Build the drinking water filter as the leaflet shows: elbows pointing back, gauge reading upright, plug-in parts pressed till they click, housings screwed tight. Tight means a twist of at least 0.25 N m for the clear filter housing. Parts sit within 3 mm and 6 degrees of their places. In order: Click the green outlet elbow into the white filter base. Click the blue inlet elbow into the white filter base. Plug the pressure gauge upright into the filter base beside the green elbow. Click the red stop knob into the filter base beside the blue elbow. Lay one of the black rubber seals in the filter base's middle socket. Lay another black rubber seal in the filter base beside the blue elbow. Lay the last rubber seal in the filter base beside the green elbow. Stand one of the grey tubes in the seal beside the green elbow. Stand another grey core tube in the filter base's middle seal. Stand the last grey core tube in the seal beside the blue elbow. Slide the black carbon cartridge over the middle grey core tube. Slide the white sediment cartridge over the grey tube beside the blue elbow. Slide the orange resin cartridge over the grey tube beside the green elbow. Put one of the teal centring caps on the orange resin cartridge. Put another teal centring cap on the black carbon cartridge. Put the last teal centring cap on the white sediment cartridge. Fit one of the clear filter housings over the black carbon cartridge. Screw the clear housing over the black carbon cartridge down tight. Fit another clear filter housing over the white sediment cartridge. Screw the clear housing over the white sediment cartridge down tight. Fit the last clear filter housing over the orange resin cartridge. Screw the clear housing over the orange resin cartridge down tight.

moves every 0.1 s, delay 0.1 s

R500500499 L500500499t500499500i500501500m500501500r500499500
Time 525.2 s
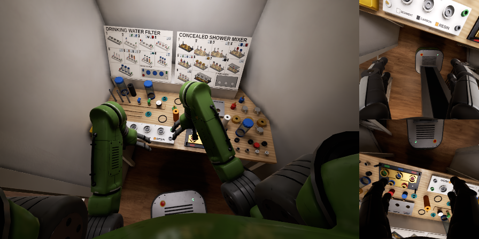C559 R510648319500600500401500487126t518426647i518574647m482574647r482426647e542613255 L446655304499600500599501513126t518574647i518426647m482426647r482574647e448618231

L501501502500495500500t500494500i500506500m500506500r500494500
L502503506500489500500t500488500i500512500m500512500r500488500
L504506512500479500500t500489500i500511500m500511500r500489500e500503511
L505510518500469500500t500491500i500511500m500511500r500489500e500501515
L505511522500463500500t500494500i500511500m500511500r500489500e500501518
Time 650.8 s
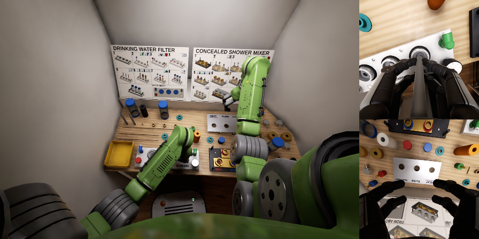C559 R568657359500600500400500491053t519466634i518534633m482534633r482465634e553617287 L500693305500600500593500462006t518512647i518489646m482494645r482506646e453626243

L501504497
L501506497
L500507497
L500506498
L500504499
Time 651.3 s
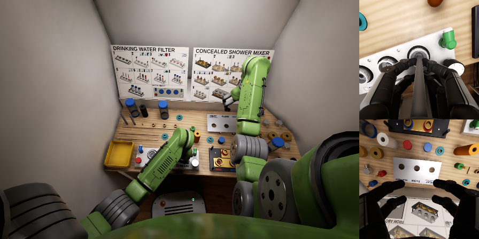C559 R568657359500600500400500491053t519466634i518534633m482534633r482465634e553617287 L501695304500600500593500462006t518511647i518489646m482494645r482506646e453627243

L499504499
hold
hold
L499503499
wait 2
L499502499
L499500499
hold
L498501499
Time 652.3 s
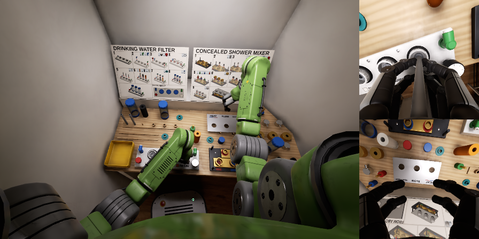C559 R568657359500600500400500491053t519466634i518534633m482534633r482465634e553617288 L501695304500600501593500462006t518511647i518489646m482494645r482506646e453627243

hold
L497502498
L498503498
L498505499
hold
hold
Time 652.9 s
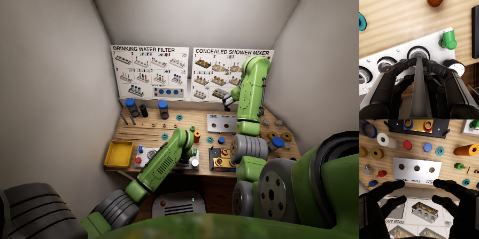C559 R568657359500600500400500491053t519466634i518534633m482534633r482465634e553618288 L501696304500600501593500462006t518511647i518489646m482494645r482506646e453627243

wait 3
L498502498
L498501498
L498501499
hold
L497501499
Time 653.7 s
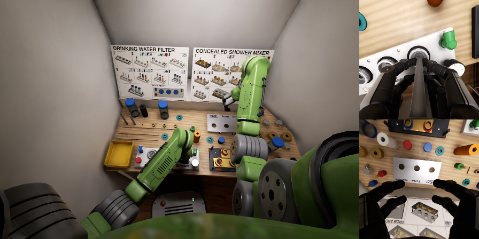C559 R568657359500600500400500491053t519466634i518534633m482534633r482465634e553617287 L501695304500600501593500462006t518511647i518489646m482494645r482506646e453627243

hold
L498503499
L499503499
L499502499
hold
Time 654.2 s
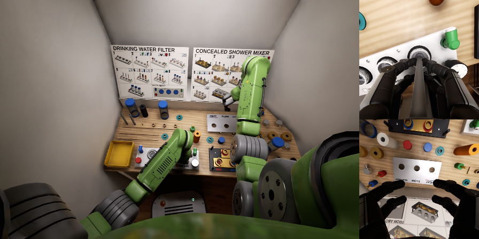C559 R568657359500600500400500491053t519466634i518534633m482534633r482465634e553617287 L500697304500600500593500462006t518512647i518489646m482494645r482506646e452627243

hold
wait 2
L500502498
L501504498
L501504498
L500505498
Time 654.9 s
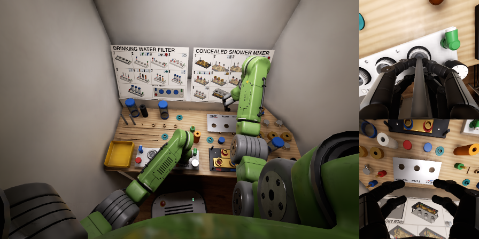C559 R568657359500600500400500491053t519466634i518534633m482534633r482465634e553617287 L501698304500600501593501462006t518511647i518488646m482494645r482506646e453627243

hold
hold
hold
L499502498t500494497i500512496m500508496r500492496
L499500498t500495498i500509497m500506497r500494497
L499497498t500496498i500508497m500505498r500496498
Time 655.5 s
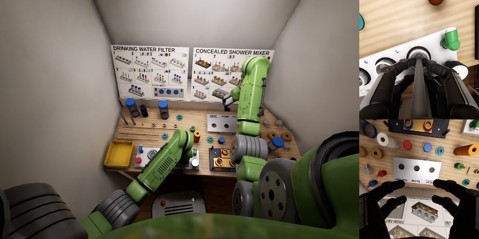C559 R568657359500600500400500491053t519466634i518534633m482534633r482465634e553618288 L501697304500600501593500462007t518511646i518488646m482494645r482506646e453627243

L499495498t500497499i500507498m500504499r500497499
L499492498i500506498m500503499
L499491499t500497499m500502499r500497499
L500493499i500505498r500498499
Lt500497499
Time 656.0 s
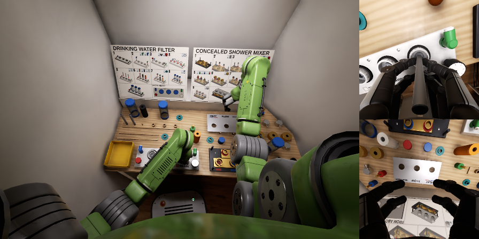C559 R568657359500600500400500491053t519466634i518534633m482534633r482465634e553617287 L500695303500600500593500462008t518512647i518488647m482494646r482507646e453626242

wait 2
Lt500499500i500503500m500501500r500499500
Lt500500499i500500501m500500501r500499500
Lt500501500i500499500m500499500r500501500
Lt500502500i500499499m500498500r500502500
Lt500503500i500498499m500498499r500503500
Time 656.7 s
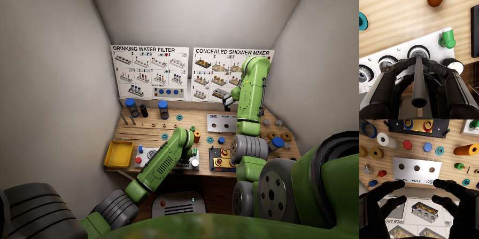C559 R568657359500600500400500491053t519466634i518534633m482534633r482465634e553617287 L501694303500600500593500462011t518513647i518486648m482492646r482508646e453626243

L499500499t500503500i500497499m500497500r500503500
Lt500508500i500492500m500489500r500511500
Li500493500m500488501r500512500
Lm500490501
hold
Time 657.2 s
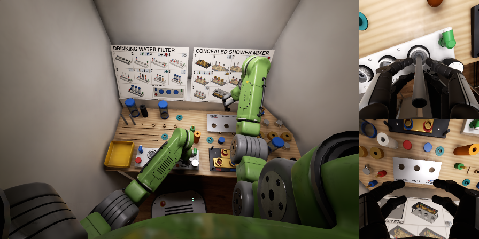C559 R568657359500600500400500491053t519466634i518534633m482534633r482465634e553617287 L501694303500600500593500462027t518522647i518478647m482481647r482520646e453626243

Lm500497500
hold
L499495499
L499487499
L499474499
L500460499
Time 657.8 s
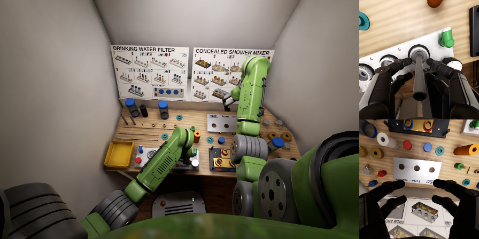C559 R568657359500600500400500491053t519466634i518534633m482534633r482465634e553617287 L500691303500600500593500462028t518522647i518478647m482478647r482522646e452625242

L499452499
L499448500
L492452505500494500500
L480462514499486501500e502491508
L468474524499478501500e502496511
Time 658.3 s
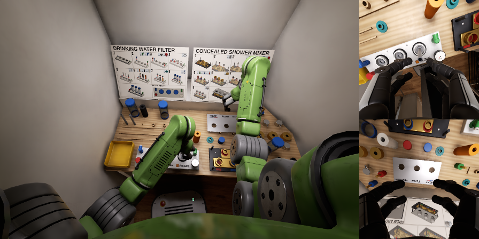C559 R568657359500600500400500491053t519466634i518534633m482534633r482465634e553618288 L498667305501600501595500468028t518522647i518478647m482478647r482522646e453617244

L461485531499472501500e501496514
L457493534499469501500e500497516
L455497536500468501500e499499520
L454499537501467501500e498498522
L454501536500467501500
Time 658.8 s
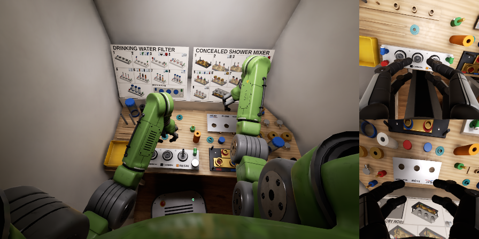C559 R568656359500600500400500491053t519466634i518534633m482534633r482465634e553617287 L477660323500600500598500519028t518522647i518478647m482478647r482522646e452615253

L454500536500467501500
L454499537501467501500
L454499538501467501500
L453501538501468500500
L453504537501468500500
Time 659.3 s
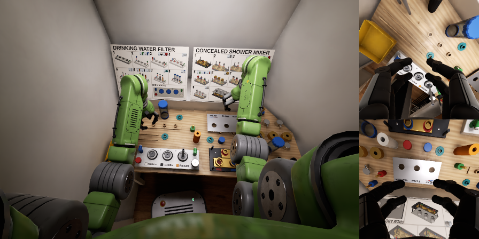C559 R568656359500600500400500491053t519466634i518534633m482534633r482465634e553617287 L453660342500600498570501572028t518522647i518478647m482478647r482522646e448614269

L453506536501468501500
L458511532501470501500
L466519526501475501500
L477524517501483501500
L488522508502491501500
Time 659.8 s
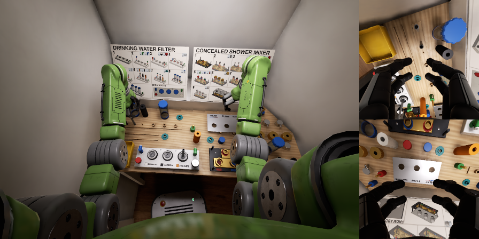C559 R568656359500600500400500491053t519466634i518534633m482534633r482465634e554617287 L432667359501600498526502597028t518522647i518478647m482478647r482522646e441615284

L496514502
L500506499
hold
hold
hold
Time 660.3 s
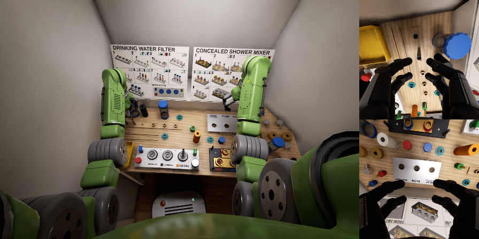C559 R568656359500600500400500491053t519466634i518534633m482534633r482465634e553617287 L431673361500600499521500598028t518522647i518478647m482478647r482522646e441617284

hold
L500506499
L501513498
L501522498
L500530498
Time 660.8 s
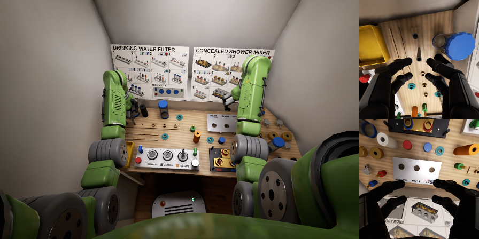C559 R568656359500600500400500491053t519466634i518534633m482534633r482465634e553617287 L431677360500600499521501598028t518522647i518478647m482478647r482522646e441619283

L499535499
L499536499
L499536498
L500535498
L500526499
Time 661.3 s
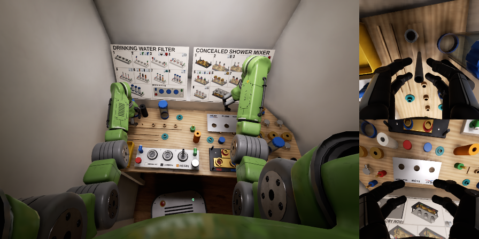C559 R568656359500600500400500491053t519466634i518534633m482534633r482465634e553617287 L431696360500600499521501598028t518522647i518478647m482478647r482522646e441623284

L500516498
L500507499
hold
hold
L500500498
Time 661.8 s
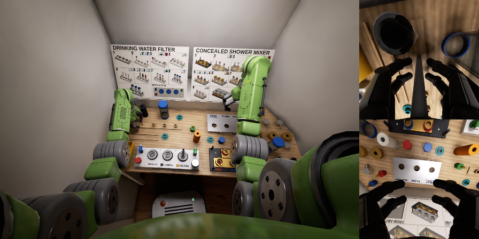C559 R568656359500600500400500491053t519466634i518534633m482534633r482465634e553617287 L431702360500600500521500598028t518522647i518478647m482478647r482522646e441624285

hold
hold
Lt500496500i500504500m500503500r500498500
Lt500494500i500506500m500505500r500496500
Lt500494500m500505500r500496500
Lt500494500i500506500m500505500r500496500
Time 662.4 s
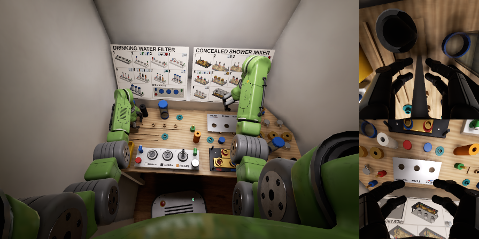C559 R568656359500600500400500491053t519466634i518534633m482534633r482465634e553617287 L431702360500600500521500598020t518518647i518482647m482481647r482519646e441624284

Lt500494500i500506500m500505500r500496500
Lt500494500i500506500m500505500r500496500
Li500506500m500505500r500496501
Lt500500499i500501499m500505500r500496500
Li500501499m500505500r500495500
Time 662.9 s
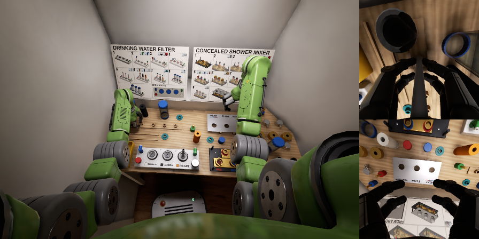C559 R568656359500600500400500491053t519466634i518534633m482534633r482465634e553617287 L431702360500600500521500598008t518512648i518487648m482488647r482514647e441624284

Lm500506500r500494500
L500499499m500506500r500495500
L500492499r500494500
L499484499t500497499i500505498m500503498r500497498
L499476500t500493497i500510496m500508495r500492495
